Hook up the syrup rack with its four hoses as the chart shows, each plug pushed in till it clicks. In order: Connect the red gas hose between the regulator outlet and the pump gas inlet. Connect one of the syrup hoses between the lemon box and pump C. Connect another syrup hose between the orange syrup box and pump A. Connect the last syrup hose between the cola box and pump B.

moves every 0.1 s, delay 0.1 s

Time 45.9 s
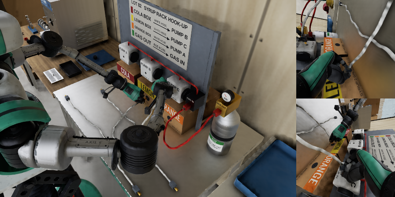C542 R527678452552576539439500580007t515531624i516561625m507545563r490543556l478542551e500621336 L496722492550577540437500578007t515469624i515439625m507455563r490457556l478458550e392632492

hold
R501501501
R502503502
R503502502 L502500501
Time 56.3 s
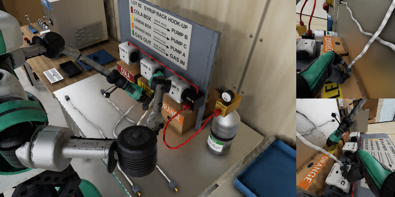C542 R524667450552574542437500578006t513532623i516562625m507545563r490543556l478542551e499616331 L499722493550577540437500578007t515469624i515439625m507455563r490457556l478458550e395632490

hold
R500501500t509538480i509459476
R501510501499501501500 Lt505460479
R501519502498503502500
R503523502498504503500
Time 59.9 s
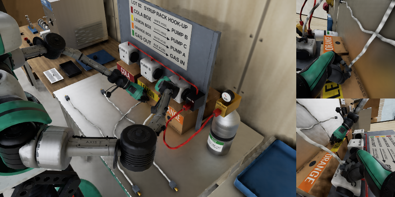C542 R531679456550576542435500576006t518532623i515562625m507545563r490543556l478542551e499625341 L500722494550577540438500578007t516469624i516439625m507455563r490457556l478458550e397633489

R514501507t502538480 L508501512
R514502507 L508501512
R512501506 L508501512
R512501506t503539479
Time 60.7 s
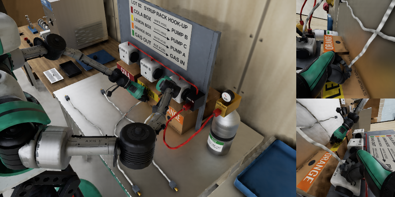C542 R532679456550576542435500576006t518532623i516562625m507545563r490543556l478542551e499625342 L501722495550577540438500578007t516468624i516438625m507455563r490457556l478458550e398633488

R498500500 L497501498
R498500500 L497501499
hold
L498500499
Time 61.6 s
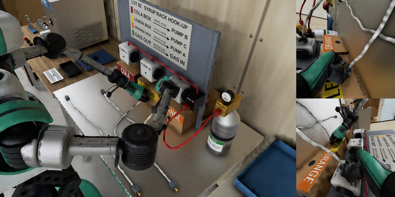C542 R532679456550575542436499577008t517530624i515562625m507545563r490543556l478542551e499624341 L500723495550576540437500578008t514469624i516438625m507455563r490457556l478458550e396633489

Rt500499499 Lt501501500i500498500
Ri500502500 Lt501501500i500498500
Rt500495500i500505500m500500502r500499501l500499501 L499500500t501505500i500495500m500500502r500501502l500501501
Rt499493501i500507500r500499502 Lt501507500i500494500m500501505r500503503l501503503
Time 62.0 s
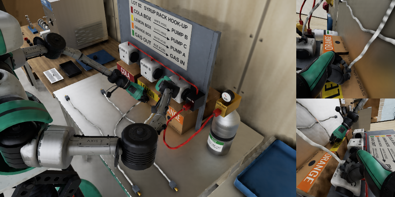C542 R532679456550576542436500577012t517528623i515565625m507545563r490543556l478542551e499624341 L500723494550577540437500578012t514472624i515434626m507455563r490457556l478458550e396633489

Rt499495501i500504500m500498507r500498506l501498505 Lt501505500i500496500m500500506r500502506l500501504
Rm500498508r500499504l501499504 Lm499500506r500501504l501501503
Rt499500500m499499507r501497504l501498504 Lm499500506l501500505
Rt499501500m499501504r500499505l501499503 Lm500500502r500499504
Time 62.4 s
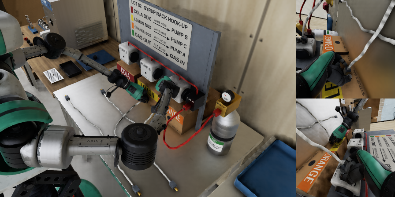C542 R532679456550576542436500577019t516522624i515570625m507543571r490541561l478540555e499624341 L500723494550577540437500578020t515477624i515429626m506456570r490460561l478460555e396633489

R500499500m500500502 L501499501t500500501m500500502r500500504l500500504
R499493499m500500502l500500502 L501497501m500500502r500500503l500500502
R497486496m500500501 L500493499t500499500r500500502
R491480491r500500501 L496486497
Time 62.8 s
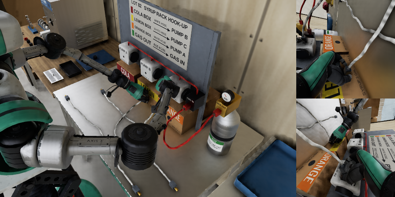C542 R532677456550575542436500577018t515523624i515570625m506543574r490540565l479538559e500623340 L500722495550577540437500578020t515477625i515429626m506456574r490460565l479461559e396632490

R482478486l500501501 L491480494
R471481478500503500500e499476473 L483478487
R462487471499507500500 L475480482500498500500
R460494467499511500500 L471485487500493500500
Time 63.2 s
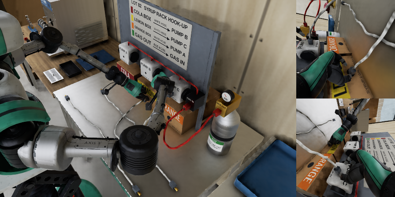C542 R523669449552575541438500579018t515523624i515570625m506543574r490540566l478539560e499614329 L495714491550576541437500578019t515476624i515429626m506456574r490460566l479461559e389624495

R462499467499514500500 L472491495500489500500
R466507469500516501500 L473496501500486500500
R469514471500518501500 L474499504500484500500
R473523473500519500500 L475501506501483501500
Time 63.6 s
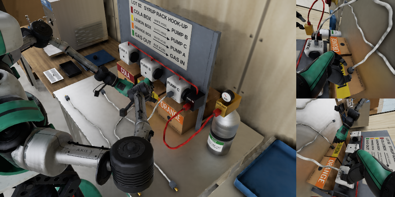C542 R507670435559576529456500590018t515523624i515570625m506543574r490540566l478539560e496615317 L483711489543576549425500566019t515476624i515429626m506456574r490460566l479461559e378623499

R476528475500520499500 L477501507501484501500e484504503
R480533476500520500500 L478500508501484500500e486504502
R485537476500520500500 L479500509501483500500e487504502
R488539476500519500500 L479500510500483500500e489504501
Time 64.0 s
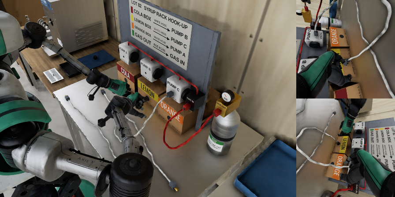C542 R498682423564576511483500599018t515523624i515570625m506543574r490540566l478539560e496625316 L473711493529576558411499546019t515476624i515429626m506456574r490460566l479461559e371625500

R491538475500519500500 L479501511500484500500
R496534474500519499500 L479500512501484500500
R501532473499519499500 L479502511501483500500
R506528472499519500500 L480503513501483500500
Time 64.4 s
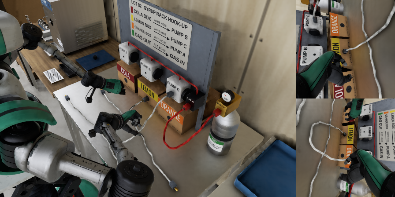C542 R495698412565575493511500599018t515523624i515570625m506543574r490540566l478539560e494634317 L463711498515576564403500523019t515476624i515429626m506456574r490460566l479461559e366627500

R511526471499519500500 L480505514501483500500
R517522468500520499500e497506494 L481506515501483500500
R523518465500520499500e496502490 L480507515501484500500
R528513462499519500500e495498484 L481507517500484500500
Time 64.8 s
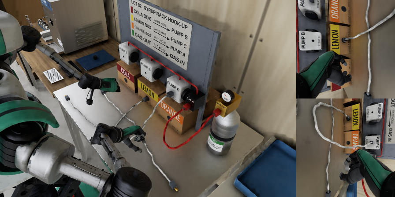C542 R500708398561575475538500592018t515523624i515570625m506543574r490540566l478539560e493637315 L454714504499575566400500498019t515476624i515429626m506456574r490460566l479461559e364630500

R531510461499519500500e494496483 L481508518500483500500e501503500
R532510462500519500500e495495485 L482509520501483501500
R533510465500519500500 L483509521501484501500
R534512468499519500500 L482511521501484500500
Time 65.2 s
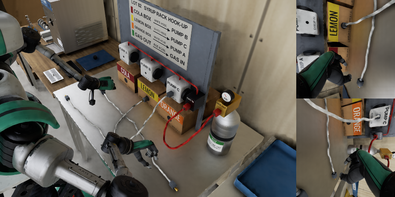C542 R513713381551575459562500578018t515523624i515570625m506543574r490540566l478539560e490636308 L446717512483575564403500474019t515476624i515429626m506456574r490460566l479461559e364631500

R536513471499519500500 L482511523501483500500
R534515482500516499500 L483510521500484500500
R528517495500512499500 L485508518500487500500
R518513503500508500500 L490504512501492500500
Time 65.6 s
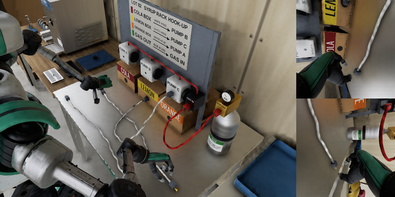C542 R527719371540575447580500560018t515523624i515570625m506543574r490540566l478539560e491638310 L438722521468575559412500453019t515476624i515429626m506456574r490460566l479461559e364634499

L496502505
hold
L500499499500500500500
hold
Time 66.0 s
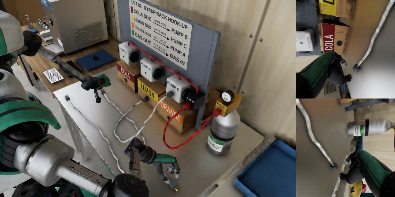C542 R530722371537575445583501556018t515523624i515570625m506543574r490540566l478539560e491639312 L436723523466574558414500449019t515476624i515429626m506456574r490460566l479461559e364635499

hold
R502510500500499499500 L500510501e506502499
R503519500 L499518501500499500500
R502520500 L499519500
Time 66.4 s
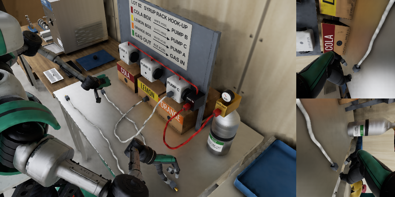C542 R530724371538575445582500557018t515523624i515570625m506543574r490540566l478539560e491640313 L436725523465574557414500448019t515476624i515429626m506456574r490460566l479461559e366636498

R500515500 L499515499
R499513499 L499512499
R499511499e501502506 L499510500
R500507499 L499507500
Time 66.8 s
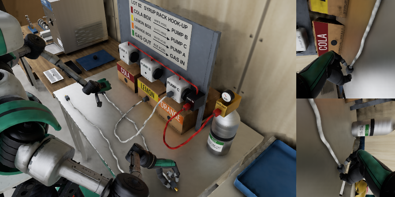C542 R531731371538575445582500557018t515523624i515570625m506543574r490540566l478539560e491643316 L436731523465574557415500448019t515476624i515429626m506456574r490460566l479461559e368639497

hold
hold
hold
Rt500503500i500497500 Lt500498500i500504500
Rt500505500i500495500 Lt500496500i500506500
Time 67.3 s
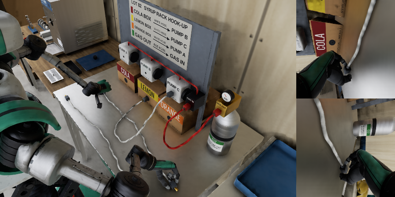C542 R531732371538575445582500557018t515523624i515570625m506543574r490540566l478539560e491643316 L435733523465574557415500448019t515476624i515429626m506456574r490460566l479461559e368639497

Rt500505500i500495500 Li500506500
Rt500504500i500495500 Lt500496500i500506499
Rt500504500i500495500 Lt500497500i500506499
Rt500504500i500495500 Lt499497500i500505500
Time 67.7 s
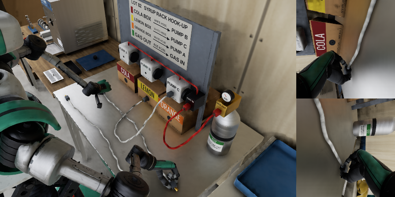C542 R531732371538575445582500557010t515529624i516565626m506543574r490540566l478539560e491643316 L435733523465574557415500448011t515472624i515437625m506456574r490460566l479461559e368639497

Rt500507498i501492498 Lt500493498i501507498
Rt502523491i504476490m500500498r500500497l501500498 Lt502477492i504522491m500500497r500500497l500500498
Rt504537482i507464480m500500497 Lt505463483i507535481
Rt505541479i508461477m500500497r500500497l501500497 Lt505459479i508538477m500500497r500500497l501500497
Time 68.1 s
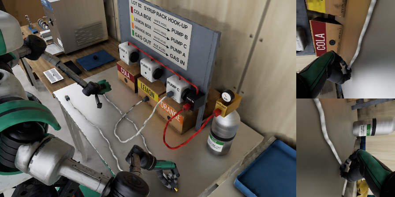C542 R531732371538575445582500557007t515531624i516561625m506543573r490540565l479539559e491643316 L435733523465574557415500448008t515470624i516439625m506456573r490460564l478461558e368639497

Rt505541478i508461477m500500497r500500497 Lt505459479i508539477m500500497r500500497
Rt506541478m500500497r500500497l501500498 Lm500500497r500500497l501499498
Rm500500497r500500497l501500498 Lm500500497r500500497l500500498
Rt506540479i508459476m500500497r500500497l500500498 Lm500500497r500500497l500500498
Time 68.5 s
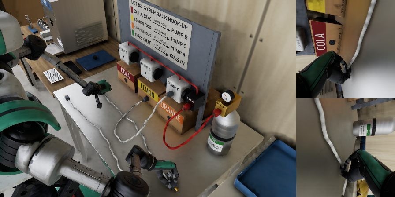C542 R531732371538575445582500557005t515532624i516562625m506543569r490540561l479539556e491643316 L435733523465574557415500448006t515469623i516439625m506456569r490460561l479460555e368639497

hold
R499497500500499500500t506539479m500500497r500501497l500500498 L501497500500501501500t506460479m500500497r500499497l500499498
R496487504500495500500 L503485498500504501500
R494477509500490500500 L505471496500509500500m500500497l500499498
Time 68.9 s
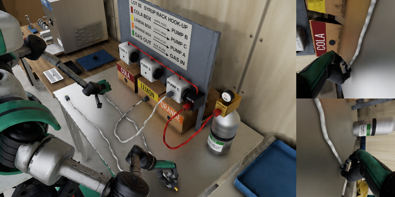C542 R530731371539575446582500558005t515532624i516562625m506544565r490540558l479540553e491642315 L436732523465574558414499449006t515469623i516439625m506456565r490459558l479460553e368638498

R495476517500485500500m500501498r500501499l500501499 L506460496500513499500e478476507
R497481525500482500500 L505456497500516500500t507460479m500499498r499499499l500499499e474474506
R499487530500481500500 L505458497500517500500e471476504
R500490532500480500500m500501499r500501499l500501499 L504463498500517500500
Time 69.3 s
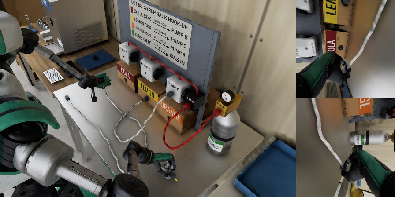C542 R529723380550575456567500574006t515533623i516562625m506544563r490541557l478541552e492638313 L439715522478574564406500467007t515469623i516439625m507455563r490458556l478458551e357628500

R501492532500480500500 L504466500500517500500
R503492532500480500500 L503468501500518500500
R503494531500480500500r499501499 L502469502500518500500
R502495531501480500500 L501470503500517500500
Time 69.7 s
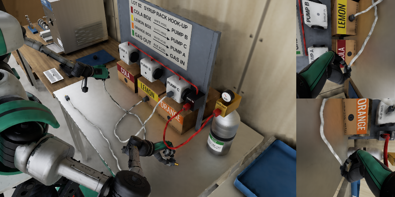C542 R530719394560574471543501590006t515533623i516562625m506545562r490542556l478541551e493636314 L441701522495574567400500492007t515469623i516439625m507455562r490458556l478458551e344622499

R503495531501481500500e504494508 L501470503499517500500
R503495530501481500500e505493509 L500470502499517501500
R503494530500480500500 L501471502500518500500
R501495529500480501500 L502473502500518500500
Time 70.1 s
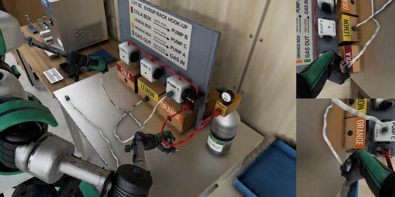C542 R532717408566574490515500599006t515533623i516562625m506545562r490543556l478541551e495634318 L442688523511574566402499517007t515469624i516439625m507455562r490458556l478458551e334619496

R501493529501480501500 L504473503500518500500
R500493529501480501500 L506474504500518500500
R499493529500480500500 L507476505500517500500
R496494530500480500500 L508477507500517500500
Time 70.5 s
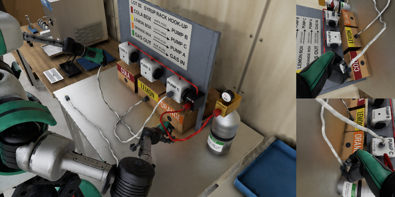C542 R532715421566574510486500599006t515533623i516562625m506545562r490542556l478541551e497632323 L445677524528574561409499542007t515469624i516439625m507455562r490458556l478458551e330616495

R493494531500481501500 L510480509499518501500
R491493532500481501500 L514482512499518501500
R487494534500480500500 L520488515500518500500
R484497535500481500500 L523493517500518500500
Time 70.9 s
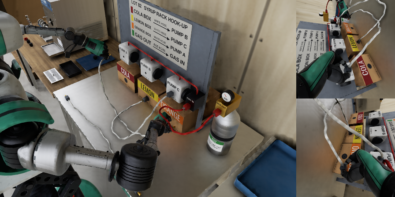C542 R529712435561574528459500591006t515533623i516562625m506545562r490542556l478541551e499627334 L450669528542574552423499563007t515469624i516439625m507455562r490458556l478458551e336614497

R483498532499483501500 L524495516500516500500
R486497526499486501500 L521495513500513499500
R492497515500492501500 L512497507500508499500
R496499504500497500500 L504498502
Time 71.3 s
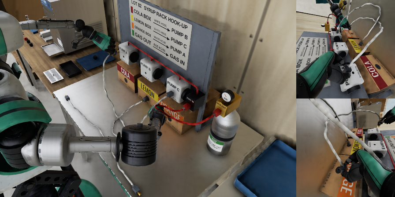C542 R522711448553574541439500579006t515533623i516562625m506545562r490543556l478541551e499624345 L460667534552574542438499578007t515469624i516439625m507455562r490458556l478458551e347615500

hold
hold
hold
hold
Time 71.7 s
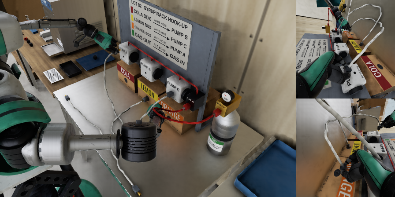C542 R522711448553574541438500579006t515533623i516562625m506545562r490542556l478541551e499624345 L460667534553574542439499579007t515469624i516439625m507455562r490458556l478458551e348615500

hold
L499500500
hold
L500500499
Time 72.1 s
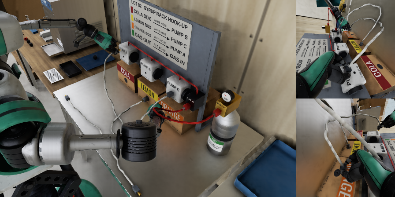C542 R522711449553574541438500579006t515533623i516562625m506545562r490542556l478541551e499624345 L460667534553574542439499579007t515469624i516439625m507455562r490458556l478458551e348615500

hold
hold
hold
R502509500499500501500 L500509500499501502500
R504519500499500502500 L501519499497501503500
